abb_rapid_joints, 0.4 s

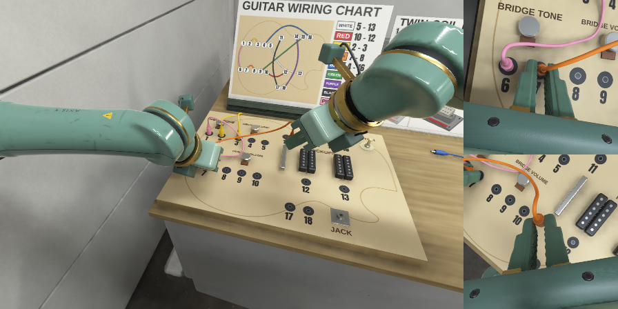R joints 119 49 -96 125 -123 75 -154, 509 -118 142, 48 32 -82, 57 -82 1, 10. L joints 104 31 -98 114 78 -83 98, 552 61 45, 55 -18 -81, -31 -95 0, 10. Torso joints 249. Base. Head 0 43. Camera 186 0 409, 73 0 -68, 0 -100 0
T_ROB_R: MoveAbsJ [118.5,48.8,-96.1,125.1,-123.3,75.0,-153.9], vmax, fine, tool0;
T_ROB_R: g_MoveTo 10.1;
T_ROB_L: MoveAbsJ [103.5,31.1,-98.3,114.4,77.9,-82.7,97.5], vmax, fine, tool0;
T_ROB_L: g_MoveTo 10.1;
Set_torso [249.0];
Set_base [0.0,0.0,0.0];
Set_head [0.0,43.1];

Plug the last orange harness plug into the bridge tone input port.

T_ROB_R: MoveAbsJ [118.5,48.7,-96.0,124.9,-123.2,75.0,-154.1], vmax, fine, tool0;
T_ROB_R: g_MoveTo 0.3;
T_ROB_L: MoveAbsJ [102.6,30.9,-98.7,113.8,77.1,-82.1,97.2], vmax, fine, tool0;
T_ROB_L: g_MoveTo 0.2;
Set_head [-0.1,43.0];
